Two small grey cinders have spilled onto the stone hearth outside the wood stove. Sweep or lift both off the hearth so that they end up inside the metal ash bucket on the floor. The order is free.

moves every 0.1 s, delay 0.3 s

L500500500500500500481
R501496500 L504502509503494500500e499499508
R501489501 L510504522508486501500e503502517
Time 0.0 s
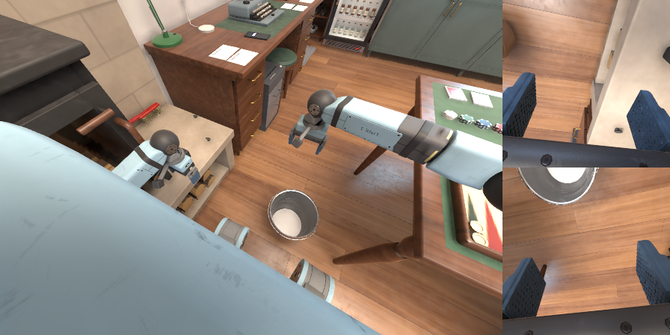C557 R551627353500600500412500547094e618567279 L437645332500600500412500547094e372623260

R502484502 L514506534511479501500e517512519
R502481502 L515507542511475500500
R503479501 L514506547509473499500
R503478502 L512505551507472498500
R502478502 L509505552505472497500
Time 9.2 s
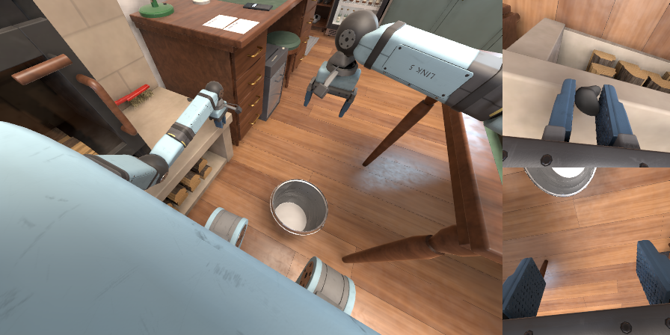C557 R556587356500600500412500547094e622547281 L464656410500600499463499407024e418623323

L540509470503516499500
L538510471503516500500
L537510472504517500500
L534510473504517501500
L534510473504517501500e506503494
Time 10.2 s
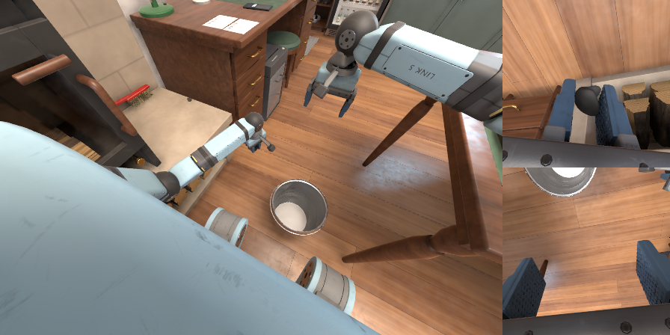C557 R556587356500600500412500547094e622547281 L507666379503599510417508445024e428632312

L534514473502517500500
L534515473502517499500
L534516473501518499500
L533517473501518499500
L534519472501517499500
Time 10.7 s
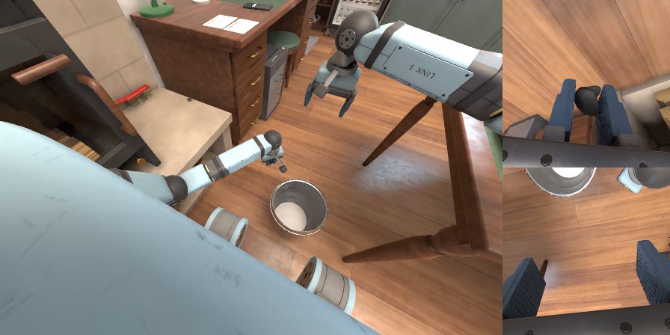C557 R556587356500600500412500547094e622547281 L526673364506599514403509476024e435634309

L533520473500517498500e517500497
L529518477500515498500e515499499
L523516481500512498500
L515510488500508498500
hold
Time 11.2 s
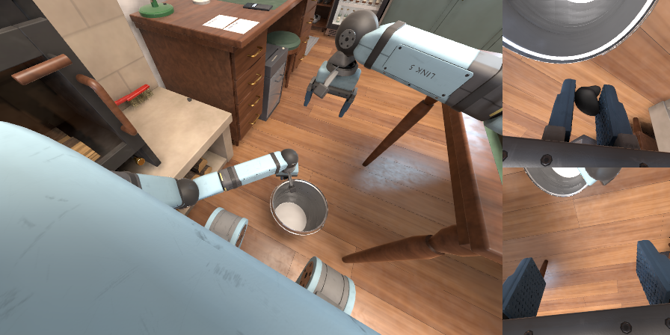C557 R556587356500600500412500547094e622547281 L544684350512598512401511509024e445635307

hold
hold
hold
L500500500e496493514
Le493485530
Le492480538
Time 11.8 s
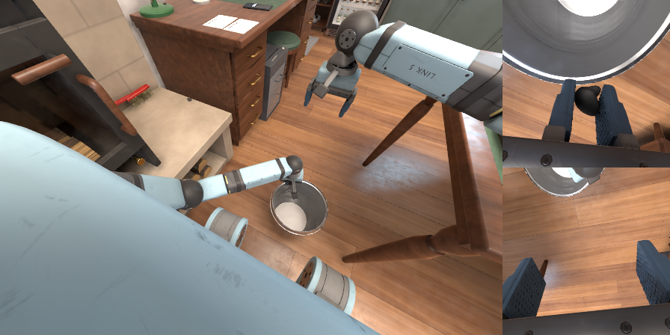C557 R556587356500600500412500547094e622547281 L549687346515598511403513518024e448634306

L500500500e494477539
Le497474537
Le500473535
Le502472534
Le505470533
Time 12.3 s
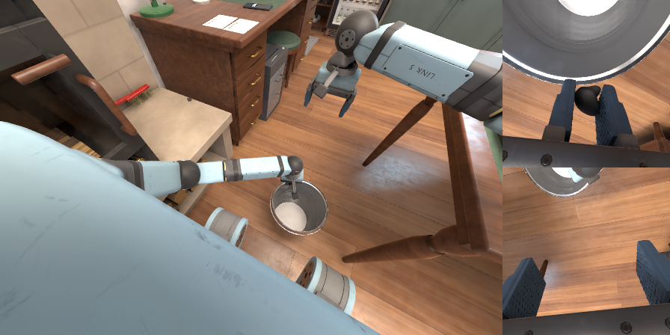C557 R556587356500600500412500547094e622547281 L549687346515598512402513518024e445627320

Le508468531
Le510467528
Le512467525
Le515467523
Le518466521
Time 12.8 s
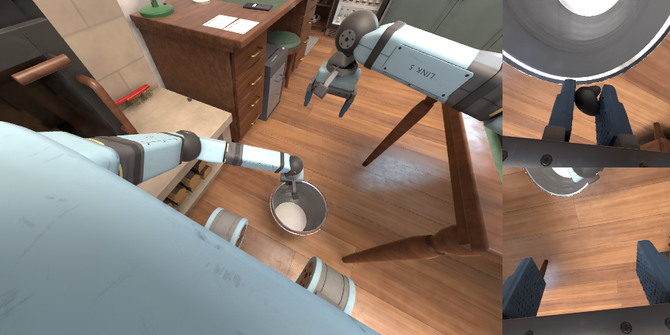C557 R556587356500600500412500547094e622547281 L549687346515598511402513518024e447611338

Le520465519
Le522465516
L500499499e525466512
Le527465509
Le530466506
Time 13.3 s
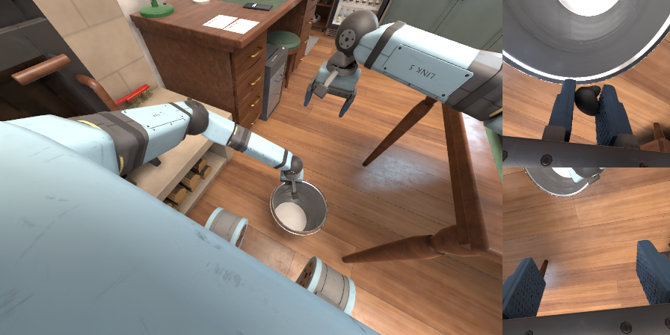C557 R556587356500600500412500547094e622547281 L549687346515598511402513518024e456592350

L501503499500501501500e526475502
L508510494500504500500
L516518488500507499500
L522526482500510498500
L524533481501511497500
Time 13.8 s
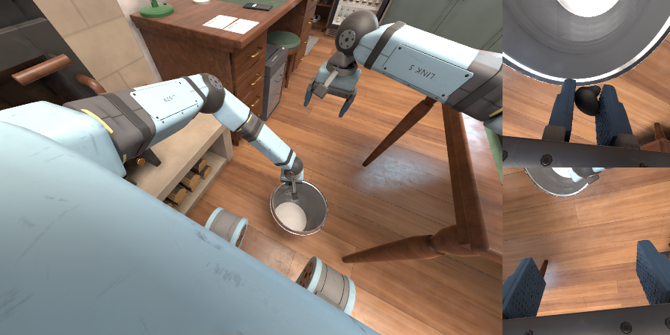C557 R556587356500600500412500547094e622547281 L550688345515598511403513519024e470575355

L523539482501510497500e523531472
L520542485500509497500e522533468
L517544487500507497500e518536464
L514546490500505498500e515539460
L511545493500503498500e513540455
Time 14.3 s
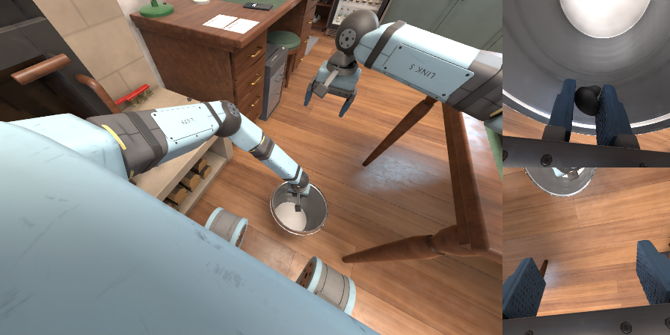C557 R556587356500600500412500547094e622547281 L562705336521597508408516536024e481588344

L508541495500501498500e512538452
L506532497
L503523498500500499540
L500512499500500500540
L499504500500500500540
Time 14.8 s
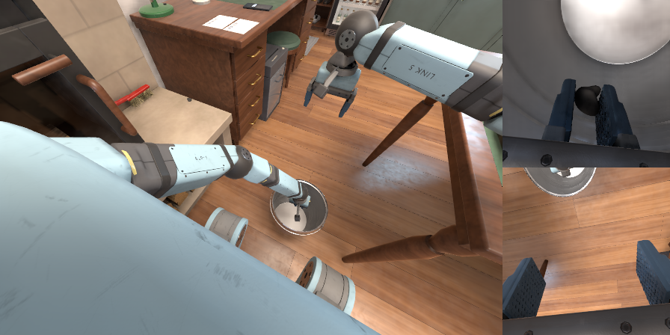C557 R556587356500600500412500547094e622547281 L568729332525597506412520542024e489609321

L500500501500500500540
L500500501500500500524
L500500500
hold
hold
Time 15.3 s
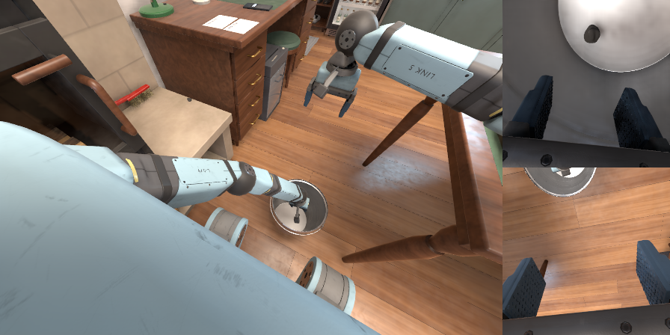C557 R556587356500600500412500547094e622547281 L569733332525597505412521542064e492615310

hold
hold
L498487502
L496472503501500501500e483477547
L493460505501500502500
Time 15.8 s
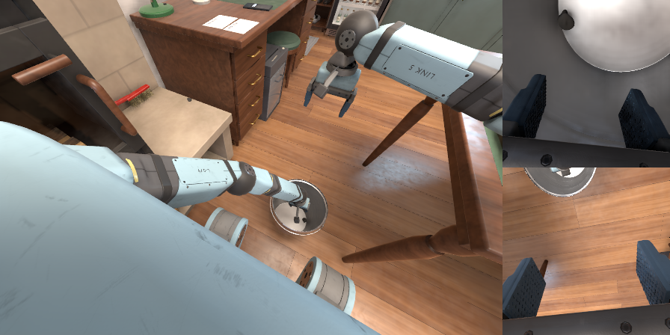C557 R556587356500600500412500547094e622547281 L569733332525597505412521542076e492615310

L492453505501500502500
L490450509501499502500e484460546
L490451511e485461539
L488453517500498502500e484462534
L486456523501497503500e483465529
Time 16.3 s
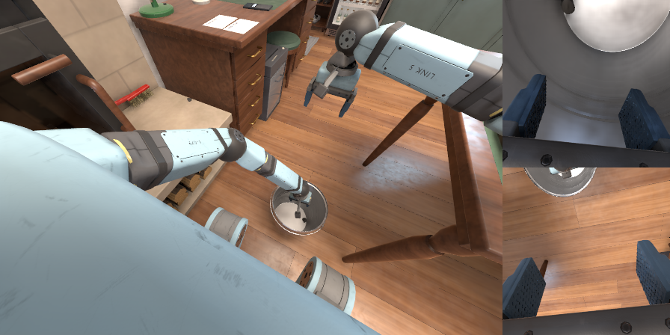C557 R556587356500600500412500547094e622547281 L566714334523597508411518542076e484602332

L484461529501497503500e481469525
L483466534501496502500e480472522
L482472539501495502500e479476519
L481476542501495502500e480480516
L480480544501495502500e480483513
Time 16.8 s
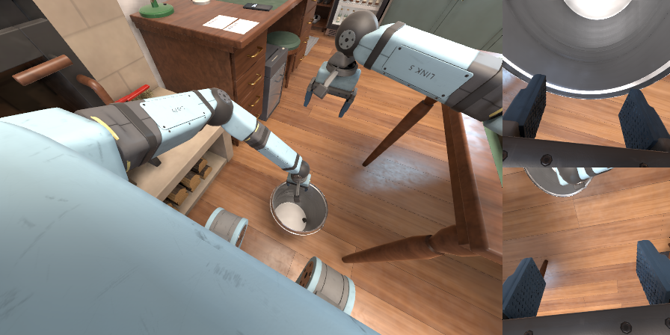C557 R556587356500600500412500547094e622547281 L558691346519598511409513538076e475582350

L480482546501494502500e482486510
L480483545501494502500e483487509
L481483545501495502500e484488508
L481483544501495502500e485489507
L482483543502495502500e487490506
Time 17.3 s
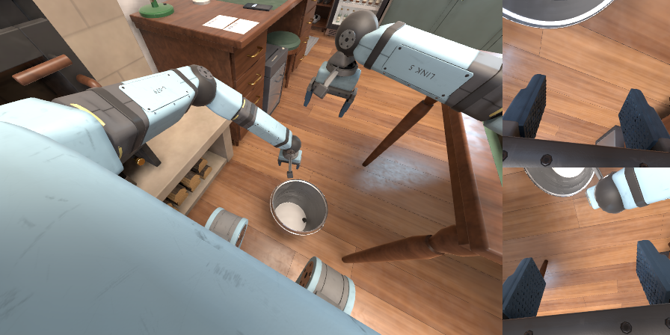C557 R556587356500600500412500547094e622547281 L547679370514598514405509529076e464571358

L485486534501496501500e491492505
L488490526501496501500e493495503
L494495515
L498499505
hold
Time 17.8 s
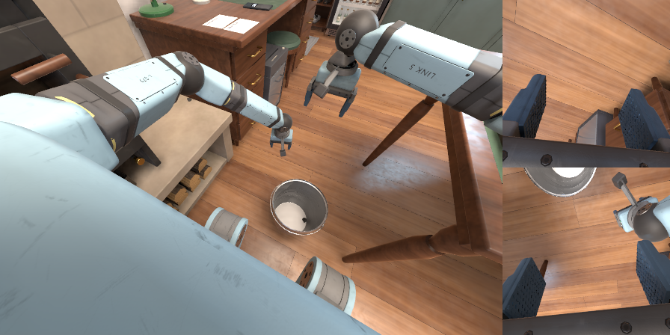C557 R556587356500600500412500547094e622547281 L538670391510598517402506520076e456565361

hold
hold
Le492512498
Le484525496
Le482530494
Le482531491
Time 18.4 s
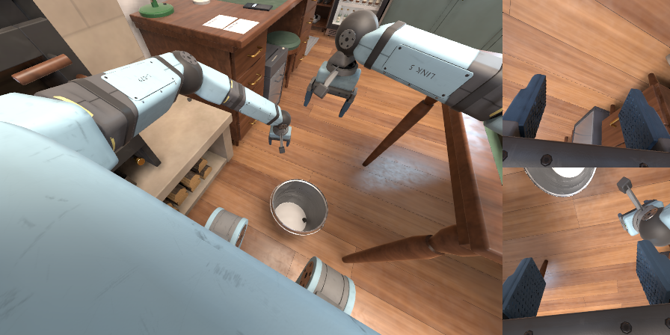C557 R556587356500600500412500547094e622547281 L537669394509598518402506519076e455565362

Le486532489
L500500500e488531488
Le490531487
Le492531485
Le494531483
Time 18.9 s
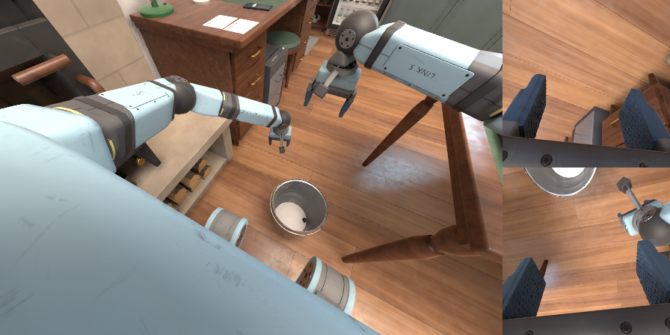C557 R556587356500600500412500547094e622547281 L537669394509598518402506519076e447580358

Le497531481
Le499530480
Le501529479
Le504528478
Le506527476
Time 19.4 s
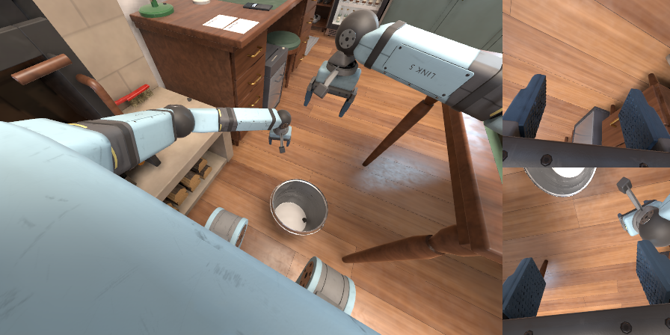C557 R556587356500600500412500547094e622547281 L537669393509598518402506519076e443597349

Le509526475
Le511525474
Le513523474
L501500500e516521474
Le518519473
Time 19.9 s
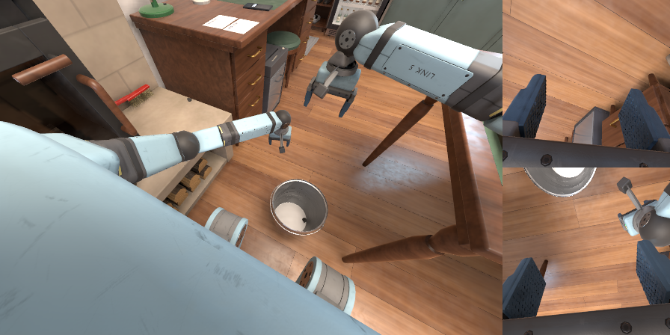C557 R556587356500600500412500547094e622547281 L537669394509598517402506519076e446613337

Le520517472
L501500500e522515473
L500500500e515509482
hold
hold
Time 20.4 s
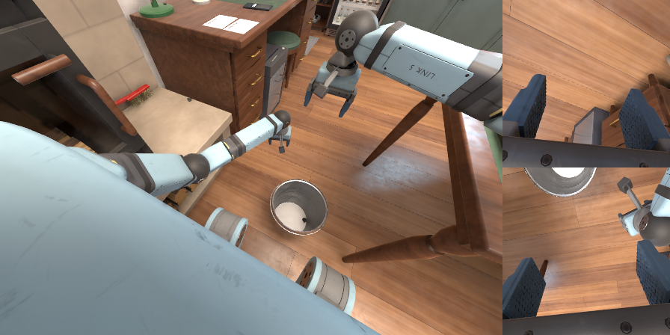C557 R556587356500600500412500547094e622547281 L536669394509598517402506519076e455624322

hold
hold
L490494507502493496500
L478487514504484491500
L469484519505479488500
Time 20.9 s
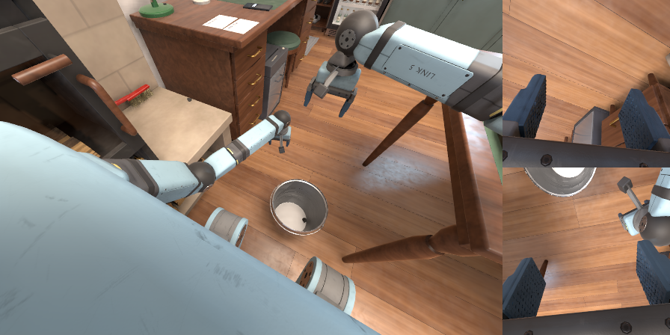C557 R556587356500600500412500547094e622547281 L536669394509598518402506519076e458626318

R500500500 L464482522505477486500
L462482524504476485500
L462482524504475485500
L461482524504475484500
L460483524504476484500
